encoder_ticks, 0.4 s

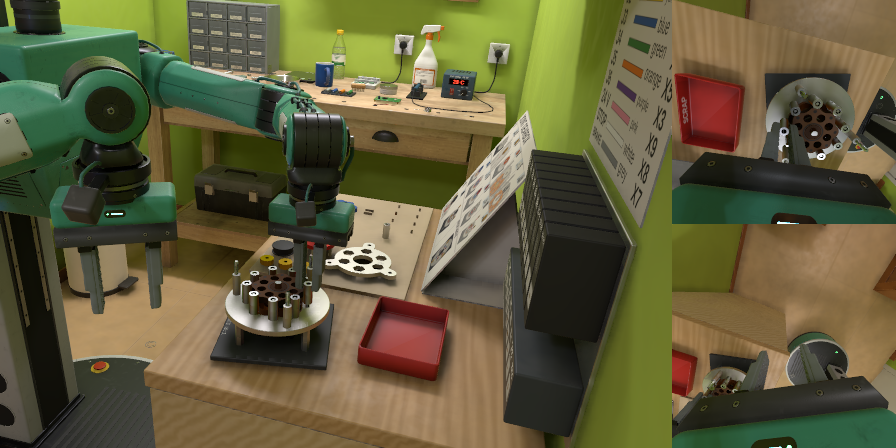R joints 89 79 -72 117 -82 105 -79, 460 -431 182, 0 0 -100, -88 -48 0, 46. L joints 86 -14 -78 57 79 -98 -22, 602 -203 103, 0 0 -100, -100 2 0, 13. Torso joints 529. Camera 766 -878 503, -17 90 -41, 98 21 6
3063,2943,1226,3378,1109,3244,1144,46,3022,1893,1159,2700,2951,928,1802,13,529

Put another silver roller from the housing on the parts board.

3063,2943,1226,3378,1109,3244,1144,46,3030,1896,1167,2707,2953,924,1805,10,529
